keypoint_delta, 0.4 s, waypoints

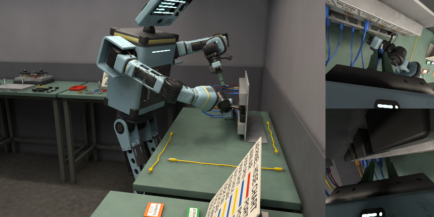R 410 503 1662, 51 62 60, -15 75 -64, 32. L 331 309 1645, 28 90 -34, -22 -28 -93, 13. Base. Camera 577, 0 26 97, 100 1 0

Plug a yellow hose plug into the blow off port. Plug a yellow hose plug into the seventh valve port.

R463469465500501500499501500 L500500500503504512497497488 B500500500
